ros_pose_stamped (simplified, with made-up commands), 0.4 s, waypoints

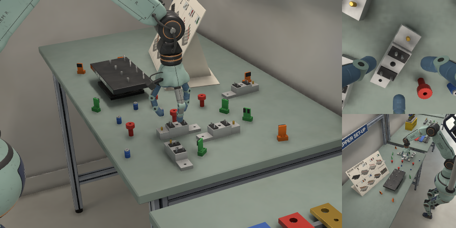R 511 -86 66, 0 0 -100, 4 100 0, 65, tips 0 -41 146, 35 20 147, -35 20 147. Base. Camera 21 -1386 724, 31 85 -43, 93 -37 -6
pose: {position: {x: 0.5107, y: -0.0859, z: 0.0660}, orientation: {x: -0.018, y: -1.000, z: 0.001, w: 0.001}}
gripper: {position: 0.0646}
thumb: {thumb_x: 0.0000, thumb_y: -0.0410, thumb_z: 0.1464}
index: {index_x: 0.0345, index_y: 0.0201, index_z: 0.1466}
middle: {middle_x: -0.0345, middle_y: 0.0201, middle_z: 0.1466}
base: {forward: 0.0000, left: 0.0000, turn_left: 0.000}

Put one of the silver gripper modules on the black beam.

pose: {position: {x: 0.5109, y: -0.0847, z: 0.0465}, orientation: {x: -0.018, y: -1.000, z: 0.002, w: 0.000}}
gripper: {position: 0.0660}
thumb: {thumb_x: 0.0000, thumb_y: -0.0413, thumb_z: 0.1464}
index: {index_x: 0.0354, index_y: 0.0206, index_z: 0.1467}
middle: {middle_x: -0.0354, middle_y: 0.0206, middle_z: 0.1467}
